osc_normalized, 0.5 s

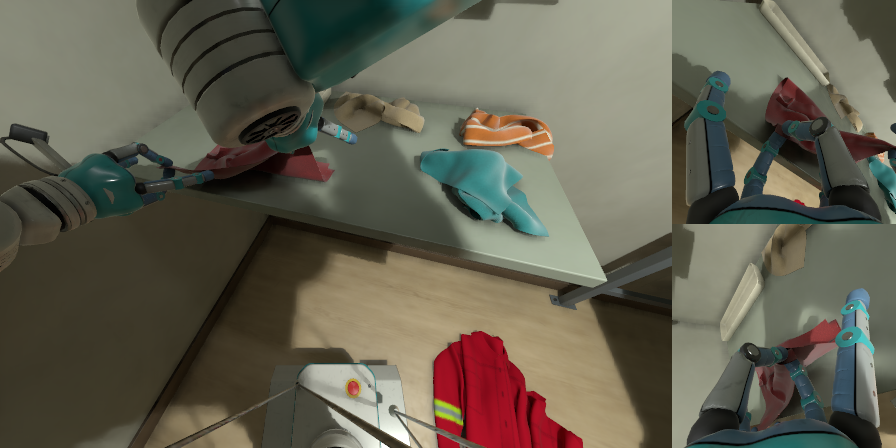R 473 57 882, 81 0 -59, -57 25 -78, 0, tips 0 -4 119, 83 0 119, 0 7 121, -83 0 119. L 454 279 817, 90 -26 -34, 33 -9 94, 0, tips 0 7 120, 75 0 122, 0 -5 119, -76 0 122. Base. Head 0 52. Camera 151 0 1053, 61 0 -79, 0 -100 0

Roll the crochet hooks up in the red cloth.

[0.000, 0.000, 0.000, 0.000, 0.000, 0.000, 1.00, 0.000, 0.000, 0.000, 0.000, 0.000, 0.000, 0.000, 0.000, 0.000, 0.000, 0.000, 0.000, 0.184, 0.063, 0.179, 0.058, 0.117, -0.065, 1.00, 0.000, 0.000, 0.000, 0.000, 0.000, 0.000, 0.000, 0.000, 0.000, 0.000, 0.000, 0.000, 0.000, 0.000, 0.000, 0.000, 0.000]
